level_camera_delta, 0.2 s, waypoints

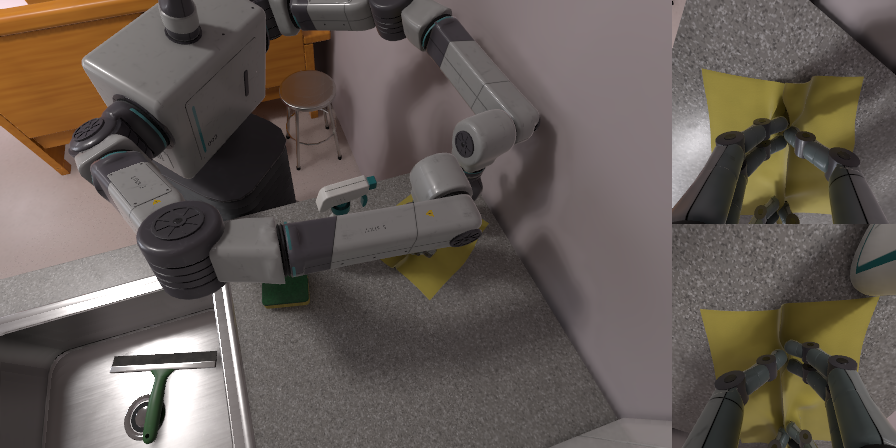R 159 659 292, 1 100 -2, -72 2 69, 0, tips 0 -5 146, 12 9 146, -12 9 147. L 246 659 384, 2 100 -2, 72 -3 -69, 0, tips 0 9 145, 12 -4 146, -12 -4 146. Camera 1602, -1 88 47, 100 1 0

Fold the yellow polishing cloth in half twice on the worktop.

R503484501494502494500t500515493i500491496m500489496 L504483501495501495500t500488494i500508496m500509496
